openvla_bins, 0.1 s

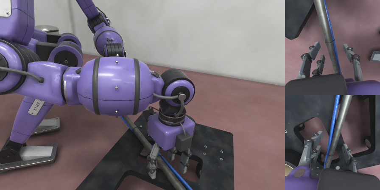R 65 204 486, -3 89 45, -87 20 -45, 74. L -119 54 772, -3 89 46, -87 20 -45, 74. Camera 555, 3 -89 -45

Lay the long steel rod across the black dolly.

128 120 124 128 128 128 148 128 120 124 128 128 128 148
